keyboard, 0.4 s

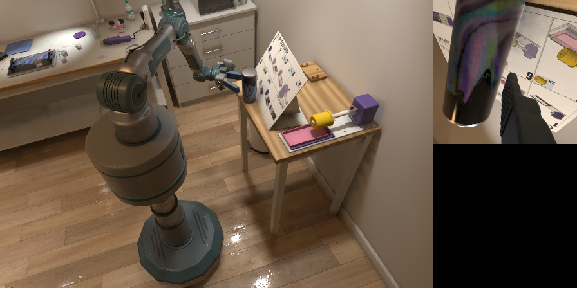R 63 898 1221, 95 0 -31, 31 0 95, 90. Base. Camera 1843, -7 75 66, 100 10 0

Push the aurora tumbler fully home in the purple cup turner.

> d25 s7
